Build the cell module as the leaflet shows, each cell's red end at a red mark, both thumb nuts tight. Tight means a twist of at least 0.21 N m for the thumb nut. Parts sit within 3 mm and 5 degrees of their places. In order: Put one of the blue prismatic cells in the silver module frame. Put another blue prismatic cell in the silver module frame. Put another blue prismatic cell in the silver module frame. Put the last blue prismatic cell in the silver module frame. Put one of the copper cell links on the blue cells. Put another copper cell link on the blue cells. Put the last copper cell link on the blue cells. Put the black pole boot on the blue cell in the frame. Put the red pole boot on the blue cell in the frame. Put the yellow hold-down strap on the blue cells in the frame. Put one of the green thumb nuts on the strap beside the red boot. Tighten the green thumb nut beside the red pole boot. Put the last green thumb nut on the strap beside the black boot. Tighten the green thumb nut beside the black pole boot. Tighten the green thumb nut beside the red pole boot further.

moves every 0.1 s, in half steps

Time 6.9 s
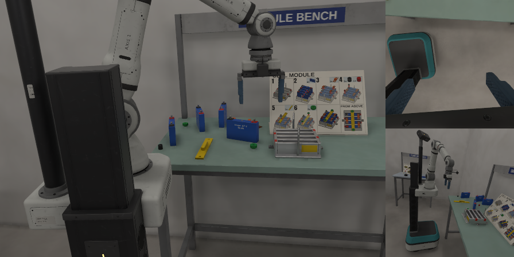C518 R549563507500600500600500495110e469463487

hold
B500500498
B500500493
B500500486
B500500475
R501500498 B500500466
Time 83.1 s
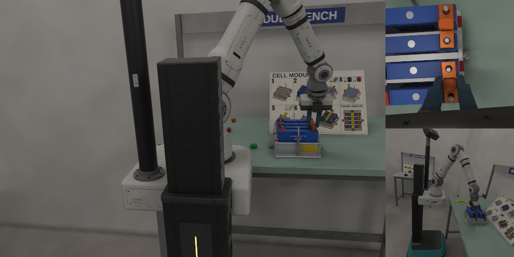C518 R610604562503596526599501484021e556477519

R502512504
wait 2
R502510504
R502506504
R502502504
R502496504
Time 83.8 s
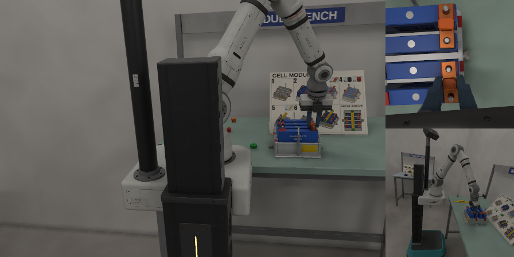C518 R610604562503596527599501484021e556477518

R502492504
R502488501
R501488503
R501488503
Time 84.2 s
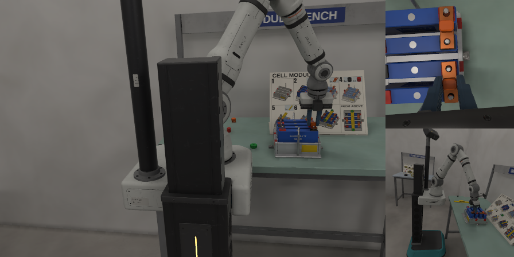C518 R610602562503596527599501485021e555476518

R501488503
R502488501
R502490501
R502496501503500499500
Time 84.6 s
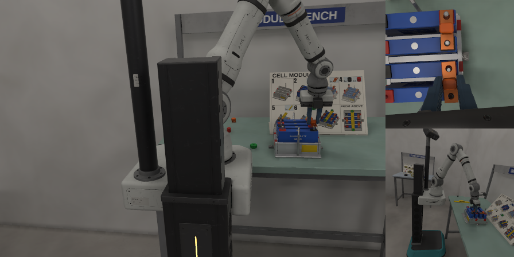C518 R610600562503596527599501485021e554475517

R500502500
R500506500
R500508500
R500510500
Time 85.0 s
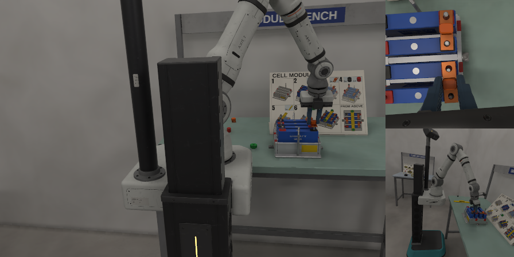C518 R610601563504596528599501484021e554475517

R500514500
R500518500
R500522500
R500526500
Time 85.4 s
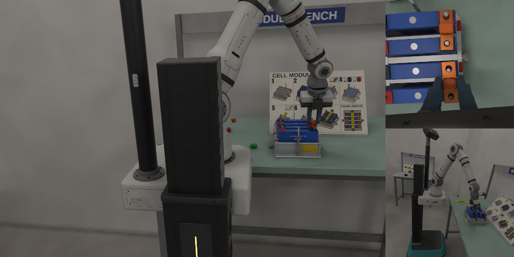C518 R610601563504596528599501484021e554475517

R502500501
hold
hold
hold
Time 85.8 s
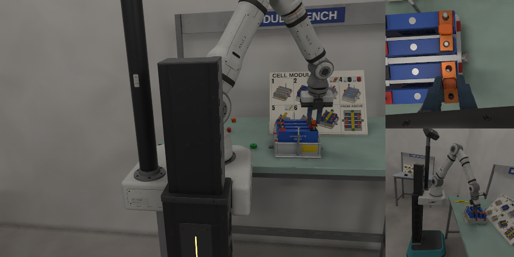C518 R611601563504596528599501485021e554475517

hold
hold
R498500499
R498496499
R497496498
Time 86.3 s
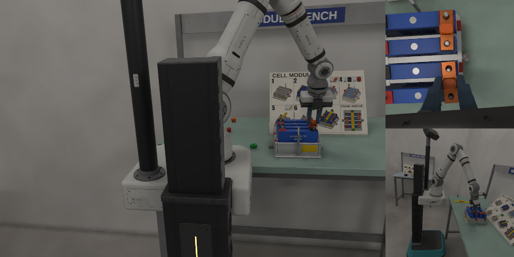C518 R610601563504596528599501485021e554475517

R496496495497500501500
R496500495
R498506499
R500510500
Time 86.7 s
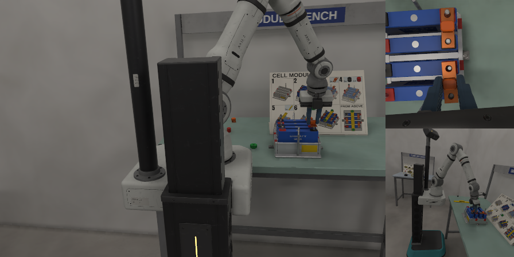C518 R610601562503596527599501485021e554475517

R500510500
R498510499
R498510499
R500512500
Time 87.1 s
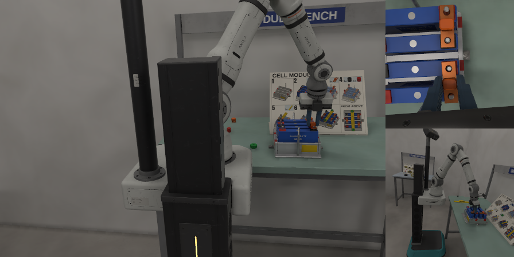C518 R610603562504596527599501484021e555476518

R500512500
R500508500
hold
R500506500497502501500
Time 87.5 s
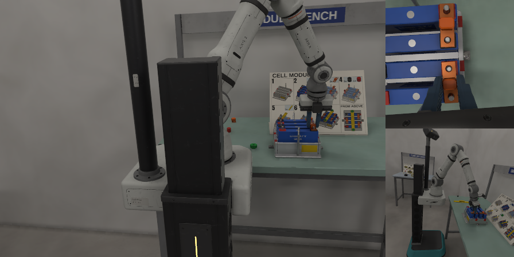C518 R610604562504596528599501485021e556476518

hold
hold
hold
R500500500500500500500
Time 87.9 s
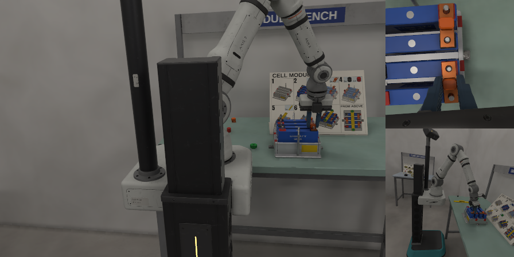C518 R610604562504596528599501484021e556476518

hold
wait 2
R502500501500500500515
R502500501500500500509
R500500500
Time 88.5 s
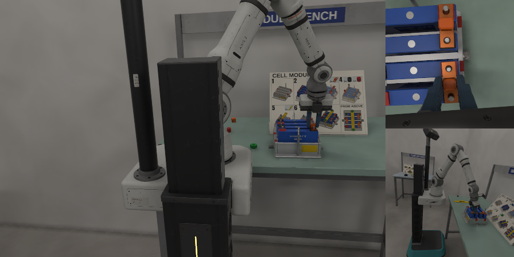C518 R610604562504596528599501484021e556476518

hold
R500492500
R500472500497500501500
R497450501
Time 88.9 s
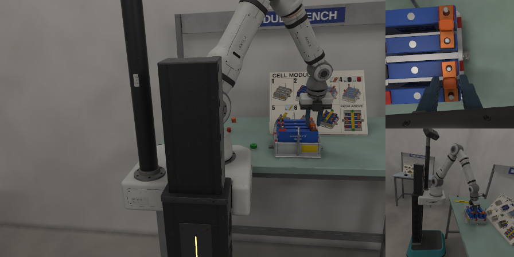C518 R610602562504596527599501484030e554475517

R492436504
R486440517
R469466545500498500500
R454494570500496500514
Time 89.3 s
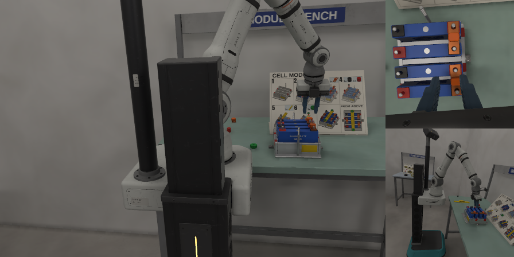C518 R606590566504596526599500484030e546471516

R440512590
R432518599497498501500
R428522601497496501500
R430522602500496500500
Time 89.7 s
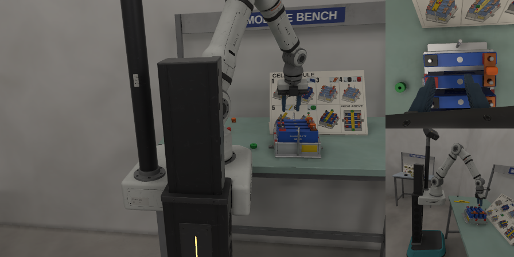C518 R592594587503597525599500487044e543473526

R433522602500496500500
R433520602500496500500
R430520602499496502500
R430518602499496502500
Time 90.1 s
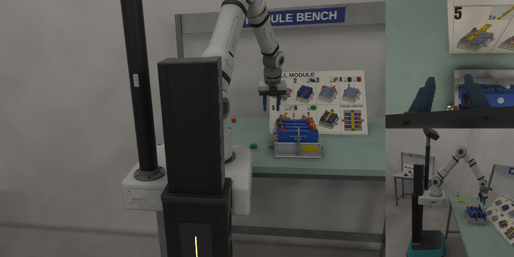C518 R578598609502597524599500489044e539478540

R430518602500496500500
R430518602500496500500
R430518602500496500500
R431520603499496502500
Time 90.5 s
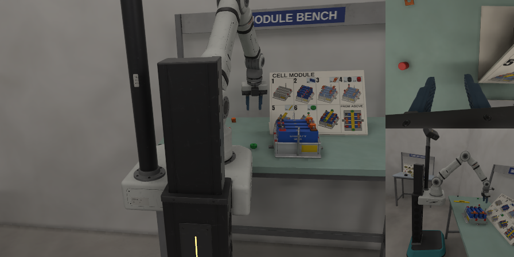C518 R562602632502597523600500492044e533485553

R434520603499496502500
R438520605500496500500
R442520608500496500500
R453520614
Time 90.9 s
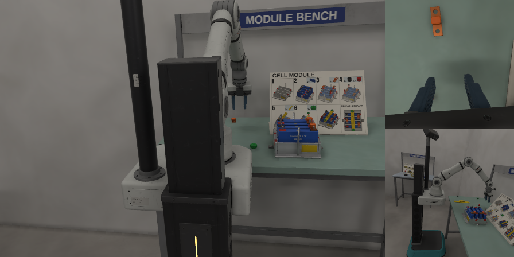C518 R549607654501598521600500495044e528498568

R474520618500496500500
R492520614
R503526592502498501500
R504532561502498501500
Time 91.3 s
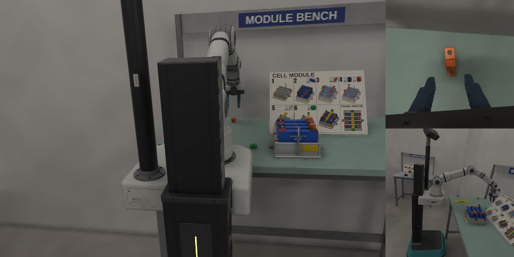C518 R545612678500598520600500497044e527520582

R504538529
R503538509
R502522501
hold
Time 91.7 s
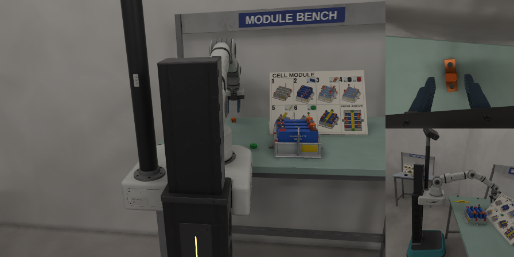C518 R546619682500598521600500498044e527529585

hold
hold
hold
R503520499
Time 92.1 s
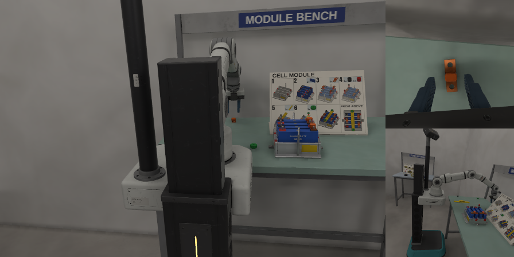C518 R546619682500598521600500498044e527529585

R503540499
R503550499
R501544498500502500460
R499526497500502500460
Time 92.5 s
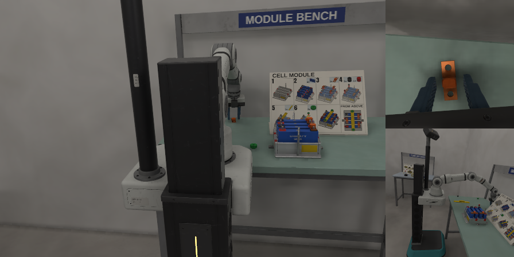C518 R546629682500598521600501497037e528534586

R498510499500500500460
hold
hold
hold
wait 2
